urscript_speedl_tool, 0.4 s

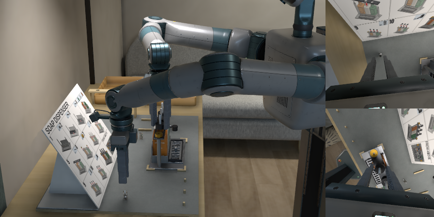R -13 662 1536, 0 100 0, -82 0 57, 44. L -127 729 1280, 0 100 0, 8 0 100, 28. Base. Camera 1661, 0 37 93, 100 1 0

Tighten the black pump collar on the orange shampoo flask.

speedl(in_tool([0.000, 0.001, 0.000, -0.02, 0.00, -0.67]), a=5) # right
rq_move(248) # right
speedl(in_tool([0.000, 0.000, 0.000, 0.00, 0.00, 0.00]), a=5) # left
rq_move(199) # left
set_base([0.000, 0.000, 0.000])
